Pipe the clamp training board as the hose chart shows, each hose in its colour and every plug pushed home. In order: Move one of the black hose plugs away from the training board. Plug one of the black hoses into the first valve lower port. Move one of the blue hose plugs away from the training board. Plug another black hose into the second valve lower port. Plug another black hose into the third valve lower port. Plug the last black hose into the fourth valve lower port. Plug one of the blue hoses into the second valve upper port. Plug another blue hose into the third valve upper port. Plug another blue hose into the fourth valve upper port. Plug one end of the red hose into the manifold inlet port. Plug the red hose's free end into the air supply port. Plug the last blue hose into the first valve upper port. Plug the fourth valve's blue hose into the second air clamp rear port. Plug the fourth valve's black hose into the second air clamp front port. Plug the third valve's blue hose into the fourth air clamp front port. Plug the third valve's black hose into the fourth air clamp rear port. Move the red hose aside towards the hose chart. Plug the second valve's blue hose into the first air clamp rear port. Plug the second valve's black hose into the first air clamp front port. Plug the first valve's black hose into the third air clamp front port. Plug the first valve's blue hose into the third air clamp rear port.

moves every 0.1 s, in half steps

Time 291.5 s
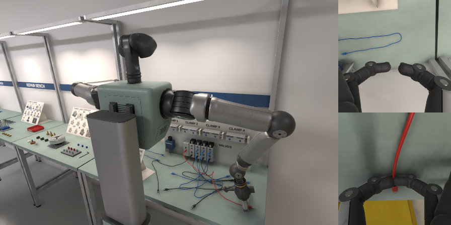C518 R595697442527596498531493595000t500491627i523599632m500503629r477595636e597564404 L403626605507600506435500576011t500515629i523399630m500486631r477399630e350547548

Rt500510494i500490507r500494504
R500506496t500511494
Ri500492506r500496503
Rr500495503
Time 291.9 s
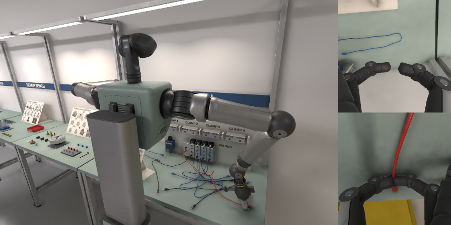C518 R595696443527596500531492595000t500492627i523596635m500503630r477588640e597564403 L403626605507600506435500576011t500515629i523399630m500486631r477399630e350547548

Rm500482487r500496502
Rr500499500
Rr500499500
Rr500497502
Rr500495502
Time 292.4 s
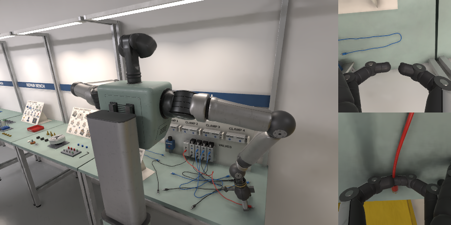C518 R595696443527596500531491595000t500492627i523596635m500503630r477584643e597564403 L403626605507600506435500576011t500515629i523399630m500486631r477399630e350547548

hold
Rr500498501
Rr500497501
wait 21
R500494491
